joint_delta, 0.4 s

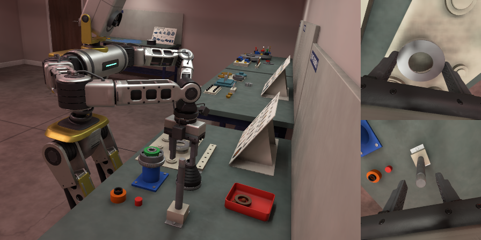R joints 93 45 -91 81 -88 91 -44, 518 -266 218, 0 0 -100, 98 -18 0, 56. L joints 90 44 -122 114 -105 61 3, 366 182 42, 0 0 -100, -94 -34 0, 84. Torso joints 414. Base. Camera 745 -1009 632, -29 89 -35, 94 33 7

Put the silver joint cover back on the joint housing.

L520510511516520519494490 B500500500
